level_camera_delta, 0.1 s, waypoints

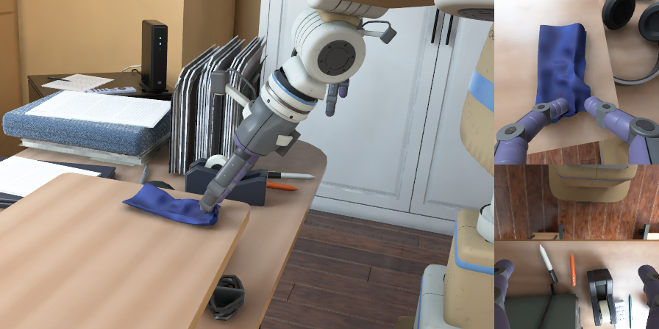R 185 271 1098, 0 100 0, -29 0 -96, 126, tips 0 -74 146, 0 74 147. L -18 306 694, -47 87 17, 35 0 94, 16, tips 0 16 146, 0 -16 146. Camera 1222, 2 35 94, 100 -7 0

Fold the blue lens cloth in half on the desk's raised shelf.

R500500500500500500500 L500502498499500500489t500494500i500505500
